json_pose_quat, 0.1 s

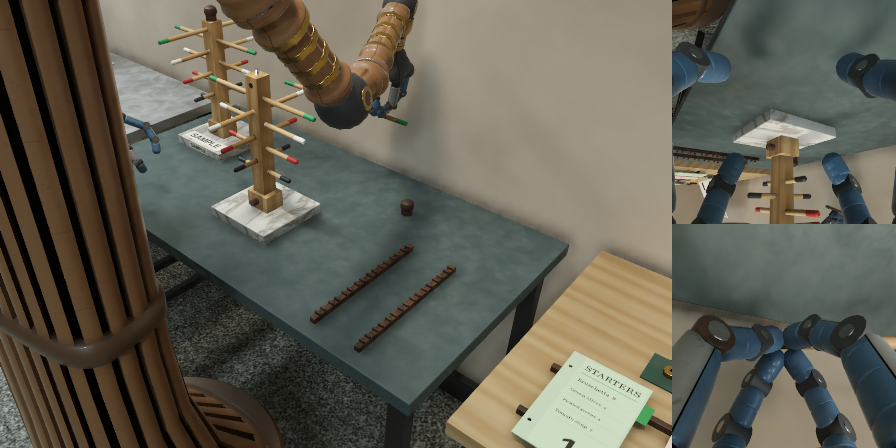R 773 -143 983, 3 17 -99, 59 79 16, 8, tips 0 -13 176, 14 -2 176, -2 14 177, -14 2 177. L 333 323 881, 24 -49 -84, 37 84 -39, 120, tips 0 70 179, 70 0 179, 0 -70 179, -69 0 179. Camera -573 -857 1657, 70 44 -56, 53 -84 1
{"right": {"position": [0.773, -0.143, 0.983], "rotation": [0.010, -0.310, -0.947, -0.086], "gripper": 0.008, "thumb": [0.000, -0.013, 0.176], "index": [0.014, -0.002, 0.176], "middle": [-0.002, 0.014, 0.177], "ring": [-0.014, 0.002, 0.177]}, "left": {"position": [0.333, 0.323, 0.881], "rotation": [0.165, 0.157, 0.946, -0.232], "gripper": 0.120, "thumb": [0.000, 0.070, 0.179], "index": [0.070, 0.000, 0.179], "middle": [0.000, -0.070, 0.179], "ring": [-0.069, 0.000, 0.179]}}

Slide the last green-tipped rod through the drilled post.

{"right": {"position": [0.775, -0.139, 1.003], "rotation": [0.008, -0.259, -0.960, -0.107], "gripper": 0.000, "thumb": [0.000, -0.009, 0.174], "index": [0.005, 0.000, 0.170], "middle": [-0.001, 0.003, 0.170], "ring": [-0.004, 0.000, 0.171]}, "left": {"rotation": [0.165, 0.157, 0.946, -0.231], "index": [0.069, 0.000, 0.179], "ring": [-0.070, 0.000, 0.179]}}
